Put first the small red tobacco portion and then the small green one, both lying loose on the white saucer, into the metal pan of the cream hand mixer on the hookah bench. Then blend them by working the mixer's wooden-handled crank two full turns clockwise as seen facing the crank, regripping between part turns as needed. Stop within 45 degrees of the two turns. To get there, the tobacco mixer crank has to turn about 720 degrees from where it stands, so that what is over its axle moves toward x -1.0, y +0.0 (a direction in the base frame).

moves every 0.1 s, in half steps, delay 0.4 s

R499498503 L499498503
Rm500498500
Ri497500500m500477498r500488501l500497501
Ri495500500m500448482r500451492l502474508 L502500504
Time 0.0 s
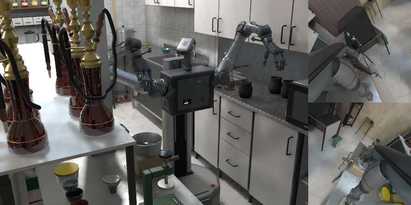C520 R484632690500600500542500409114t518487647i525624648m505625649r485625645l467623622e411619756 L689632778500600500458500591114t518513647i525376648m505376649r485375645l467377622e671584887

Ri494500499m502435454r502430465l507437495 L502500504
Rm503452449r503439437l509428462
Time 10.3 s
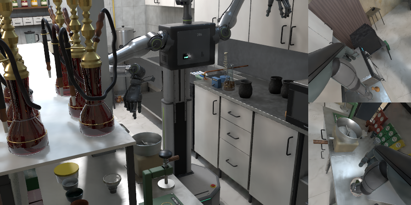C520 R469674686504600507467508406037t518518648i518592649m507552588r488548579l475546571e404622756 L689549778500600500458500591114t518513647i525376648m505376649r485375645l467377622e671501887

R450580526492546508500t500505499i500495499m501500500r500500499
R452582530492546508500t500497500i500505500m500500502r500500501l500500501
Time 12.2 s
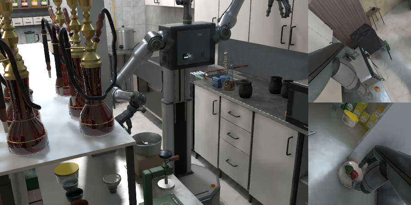C520 R445713695495600497411494455028t518524648i518589649m507552588r488548578l475547571e425664781 L690549778500600500458500591114t518513647i525376648m505376649r485375645l467377622e671501887

R499516503t500504500i500493500
R499514503t500503500i500496500
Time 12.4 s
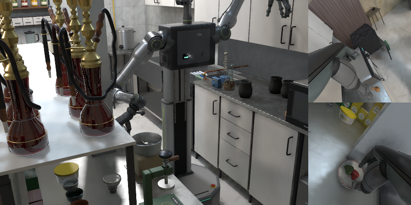C520 R445716695494600497410493457029t518524648i518589649m507552588r488548578l475547571e426665781 L689549778500600500458500591114t518513647i525376648m505376649r485375645l467377622e671501887

R499510503i500496500
R501508502t500501501i500496501
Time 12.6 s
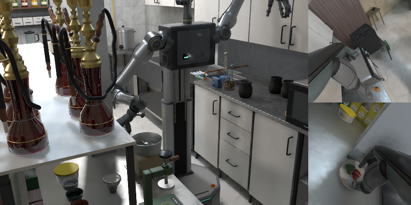C520 R445718695494600497409493458027t518525648i518588649m508552588r488548578l475547571e428666781 L690549778500600500458500591114t518513647i525376648m505376649r485375645l467377622e671501887

Rt499497501i500499500
Rt500501500i501494499m500500499r500500499l500500499
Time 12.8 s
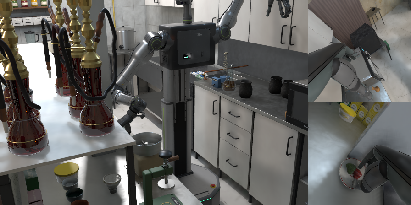C520 R444719695494600497409493458020t518530647i518583649m508552588r488548578l475547571e429667782 L690549778500600500458500591114t518513647i525376648m505376649r485375645l467377622e671501887

Rt500504499i501490497m500500496r500500496l500500497
Rt501506498i502488497l501500497
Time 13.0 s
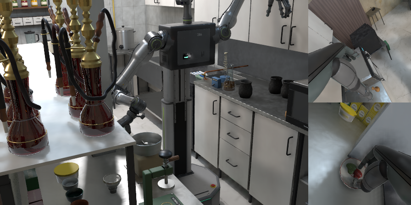C520 R444720695494600497409493458018t518532647i518583649m508552588r488548578l475547571e429667782 L690549778500600500458500591114t518513647i525376648m505376649r485375645l467377622e671501887

Rt500508498i501487497m500500496r500500496l501501497
Rm500500496r500500497l501501497
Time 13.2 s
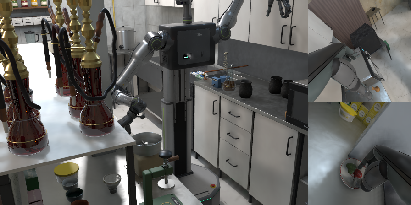C520 R444720695494600497409493458017t518533647i518583650m508552588r488548578l475547571e429668782 L690549778500600500458500591114t518513647i525376648m505376649r485375645l467377622e671501887

R500500504t501508499m500500496r500500497
R499496507m500500496r500500497l500500497
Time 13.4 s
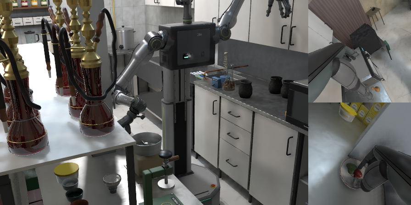C520 R444720695494600497409493458016t518533647i518582649m508552585r488548575l475547568e429668782 L690549778500600500458500591114t518513647i525376648m505376649r485375645l467377622e671501887

R499492512i502489498m500500496r500501497l500500497
R500482515
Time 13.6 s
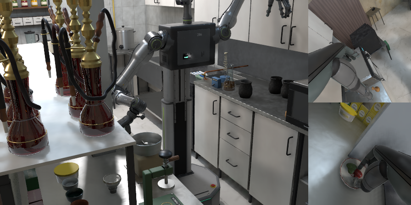C520 R444720695494600497409493458015t518533647i518581649m508552583r488548574l475548567e429668782 L690549778500600500458500591114t518513647i525376648m505376649r485375645l467377622e671501887

R501470517500498500500m500500497r500501497l500501497
R507452512503486501500
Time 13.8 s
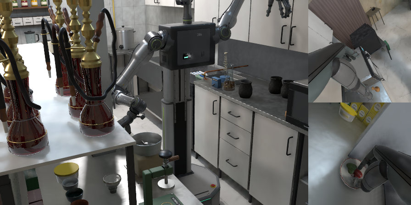C520 R444720695494600497409493458015t519533647i518581649m508552580r488548572l475548565e429668782 L690549778500600500458500591114t518513647i525376648m505376649r485375645l467377622e671501887

R516438506504472505500t500510498m500501498r499501498
R523430497507462506500l500501499
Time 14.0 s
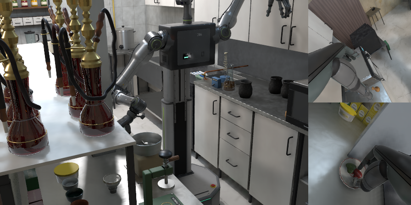C520 R444719696494600497409493458016t519532647i518580649m508552578r489548570l475548563e428667783 L690549778500600500458500591114t518513647i525376648m505376649r485375645l467377622e671501887

R527428488508458508500
R531426471508460508500m500501499r500502499
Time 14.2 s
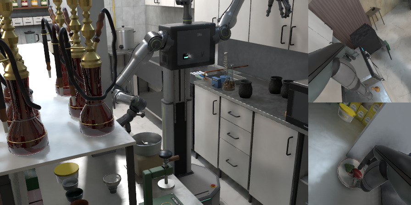C520 R445716697493600497410493456016t519532648i518580649m508552576r489549568l474549562e426666783 L689549778500600500458500591114t518513647i525376648m505376649r485375645l467377622e671501887

R537422455505462507500
R542420438505464507500
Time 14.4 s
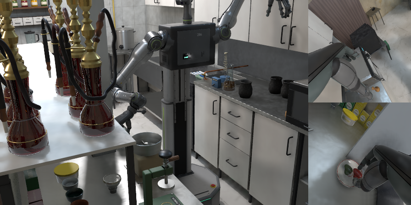C520 R446711697492600498415492447016t519532648i518580649m508553575r488549568l474549561e424663782 L689549778500600500458500591114t518513647i525376648m505376649r485375645l467377622e671501887

R547418424505464507500
R549416417507464506500
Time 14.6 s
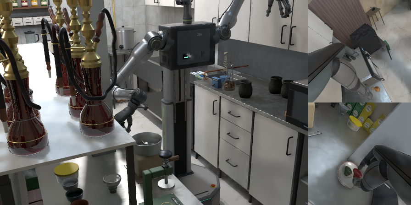C520 R449705695490599499423492437016t519532648i518580649m508553575r488550567l474549561e421660780 L689549778500600500458500591114t518513647i525376648m505376649r485375645l467377622e671501887

R551412412507462506500
R550414410507462506500
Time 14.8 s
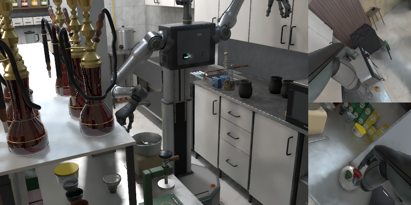C520 R452698690488599499430491429017t519532648i518580649m508554575r488551567l474550561e420658773 L689549778500600500458500591114t518513647i525376648m505376649r485375645l467377622e671501887

R552418409505462507500
R552424405505462507500
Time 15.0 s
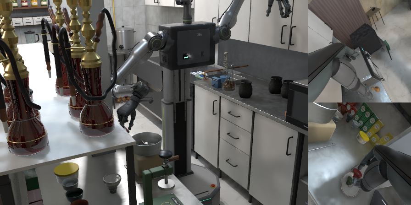C520 R455693685486599500435491424017t519532648i518580649m508554575r488551567l474550561e421657770 L689549778500600500458500591114t518513647i525376648m505376649r485375645l467377622e671501887

R550432401505462507500
R547442394505460507500
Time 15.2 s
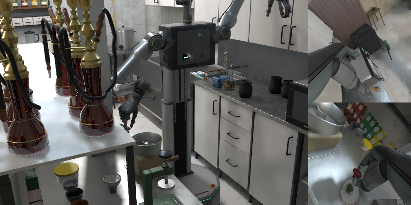C520 R460684676484599501447492416017t519532648i518580649m508554575r488551567l474550561e422653756 L689549778500600500458500591114t518513647i525376648m505376649r485375645l467377622e671501887

R545452388505458507500
R540466384505458507500
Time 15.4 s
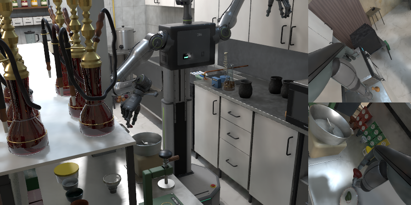C520 R464678668482598501456493410017t519532648i518580649m508554575r488551567l474550561e425650748 L689549778500600500458500591114t518513647i525376648m505376649r485375645l467377622e671501887

R537480381505458507500
R534490380505458507500
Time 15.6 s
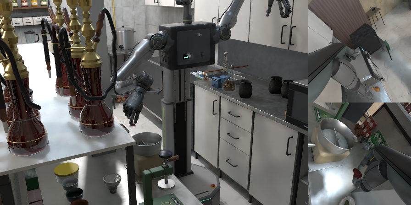C520 R468673659480598501467494406017t519532648i518580649m508554575r488551567l474550561e429649740 L689549778500600500458500591114t518513647i525376648m505376649r485375645l467377622e671501887

R534500380505458507500
R532516390502462505500
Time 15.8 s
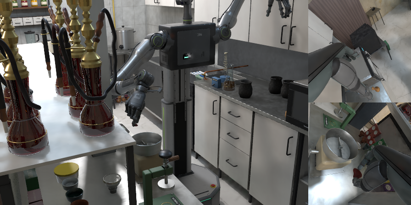C520 R471670649478598501479496402017t519532648i518580649m508554575r488551567l474550561e433647733 L690549778500600500458500591114t518513647i525376648m505376649r485375645l467377622e671501888

R527534403502466505500
R517562435
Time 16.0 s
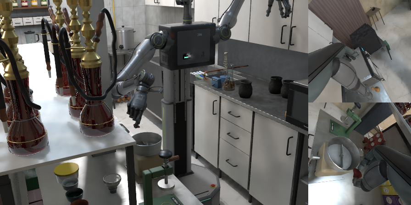C520 R473669641476597500487497401017t519532648i518580649m508554575r488551567l474550561e436647730 L689549778500600500458500591114t518513647i525376648m505376649r485375645l467377622e671501888

R509582465498488501500
R501584488
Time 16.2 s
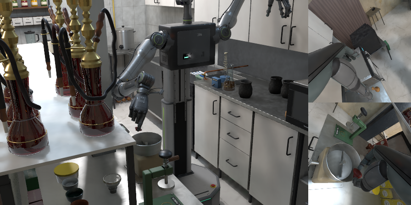C520 R476669631474597500499500400017t519532648i518580649m508554575r488551567l474550561e441646724 L689549778500600500458500591114t518513647i525376648m505376649r485375645l467377622e671502888

R497572499
R497556503
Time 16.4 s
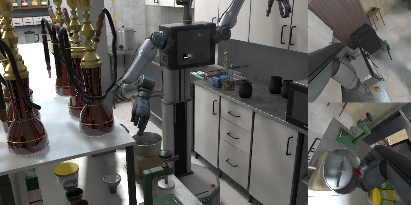C520 R478674621473596499510502401017t519532648i518580649m508554575r488551567l474550561e449647719 L690549778500600500458500591114t518513647i525376648m505376649r485375645l467377622e671502888

R500544504
R499528503
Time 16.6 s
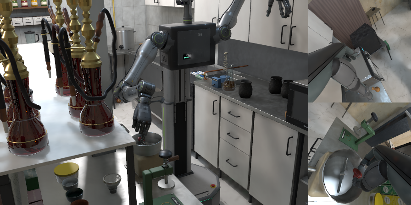C520 R479681619473596498512502401017t519532648i518580649m508554575r488551567l474550561e452650720 L690549778500600500458500591114t518513647i525376648m505376649r485375645l467377622e672502888

Rt499511497i501489497
hold
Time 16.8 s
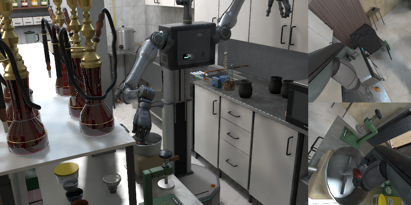C520 R479685619473596498512501401017t519532648i518580649m508554575r488551567l474550561e452651721 L689549778500600500458500591114t518513647i525376648m505376649r485375645l467377622e672502888

hold
hold
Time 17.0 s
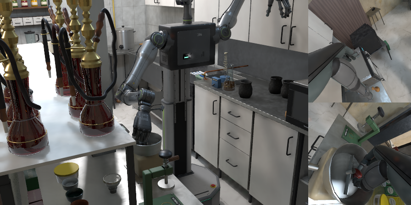C520 R479689619473596497512501401017t519532648i518580649m508554575r488551567l474550561e453654722 L689549778500600500458500591114t518513647i525376648m505376649r485375645l467377622e671502888

Rt500508498i501492498
R501496502t500503500i500497500
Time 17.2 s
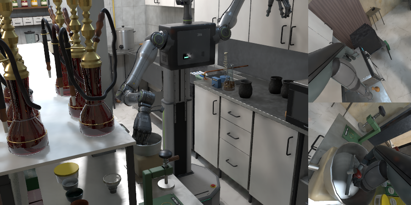C520 R479690619473596497512500401016t518533647i518580649m508554575r488551567l474550561e453654722 L690549778500600500458500591114t518513647i525376648m505376649r485375645l467377622e671502888

R501494502t500499500i500501500
R501488502
R498468501t500499500
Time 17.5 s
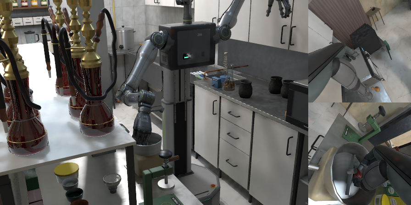C520 R478690619473596497512500401016t518533647i518580649m508554575r488551567l474550561e453654723 L689549778500600500458500591114t518513647i525376648m505376649r485375645l467377622e671502888

R498444501t500499500i500501500
R500416509t500497500i500503500
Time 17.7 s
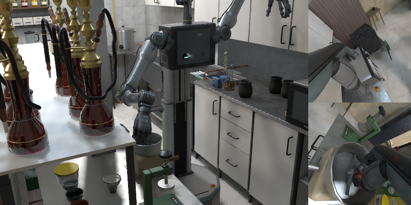C520 R478690619473596497512500401016t518533647i518580649m508554575r488551567l474550561e453654723 L689549778500600500458500591114t518513647i525376648m505376649r485375645l467377622e671502888

R499400522500502500500t500499500i500501500
R490412551497514499500t500495500i500504500m500499503r500499502l500499502
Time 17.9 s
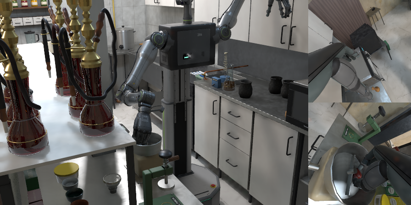C520 R479689619473596497512500401018t518531648i518581649m508554575r488551567l474550561e453654722 L690549778500600500458500591114t518513647i525376648m505376649r485375645l467377622e671502888

R479436581496528495500t500493500i500505500m500499507l500498504
R470466610494538492500i500505500r500498507l500499503
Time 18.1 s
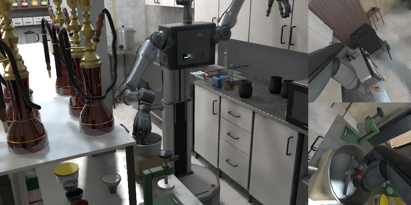C520 R479686619473596497512500401019t518531648i518582649m508554575r488551567l474550561e452653722 L690549778500600500458500591114t518513647i525376648m505376649r485375645l467377622e671502888

R464482625493544490500i500503500m500500507r500499505l501498506
R459500630495546489500i500502500m499500507l501500504
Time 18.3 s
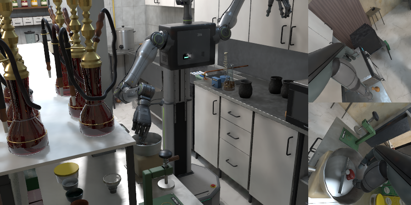C520 R479678620473596497512500401021t518529648i518584649m508554575r488551567l474550561e450649720 L689549778500600500458500591114t518513647i525376648m505376649r485375645l467377622e671502888

R456512629496548491500m499499506r500500502l500500504
R455526625496548491500r500500502l500500502
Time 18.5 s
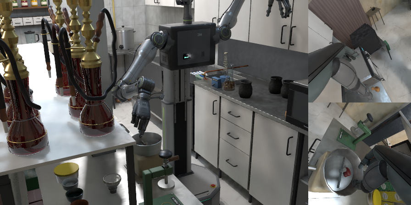C520 R477672626474596497506498400025t518526648i518586649m508553578r488550569l474548562e446648722 L690549778500600500458500591114t518513647i525376648m505376649r485375645l467377622e671502888

R453540621496548491500m500500502r500500502l500500502
R451554616495548489500r500500502
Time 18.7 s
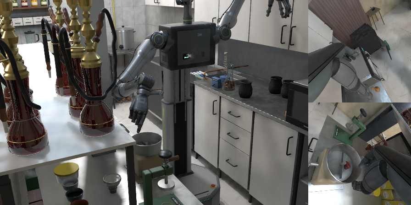C520 R475670635476597497494496400030t517523648i518588649m508553582r488549573l474548565e439647727 L690549778500600500458500591114t518513647i525376648m505376649r485375645l467377622e672502888

R448566610495548489500r500500502l501500501
R448580604496548491500r500500502
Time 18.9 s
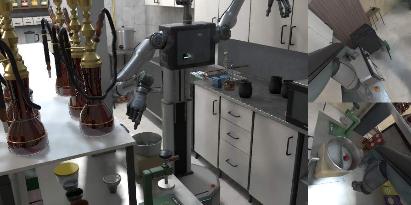C520 R471671649480598499477494403030t517522648i518590649m507552587r488549574l474548568e431648736 L689549778500600500458500591114t518513647i525376648m505376649r485375645l467377622e671502888

R447590598494548492500r500499502l501499501
R448594591494548492500
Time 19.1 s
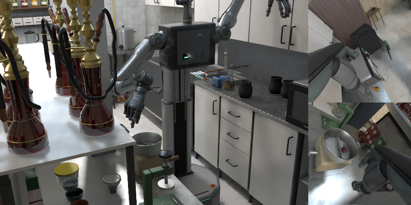C520 R467675658482598499464493407031t517522648i518590649m507552588r488549575l474547569e426649744 L689549778500600500458500591114t518513647i525376648m505376649r485375645l467377622e671501887

R449594584494548492500
R456590574494546492500
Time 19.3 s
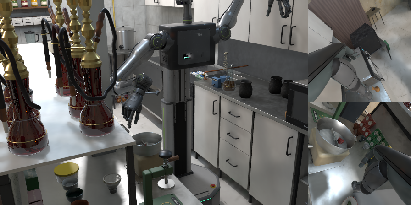C520 R463680667486599500452493413031t517522648i518590649m507552588r488549577l474547570e424651751 L690549778500600500458500591114t518513647i525376648m505376649r485375645l467377622e671501887

R463584565494544492500
R472572550494538492500
